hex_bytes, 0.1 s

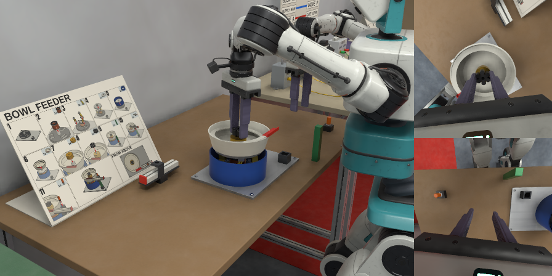R 312 501 1461, 0 100 0, -70 0 -71, 55. L 93 497 1219, 0 100 0, -50 0 87, 37. Base. Camera 640, 0 39 92, 100 0 0

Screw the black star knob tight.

80080080080080080092D8008008007FC800A7FC9D800800800
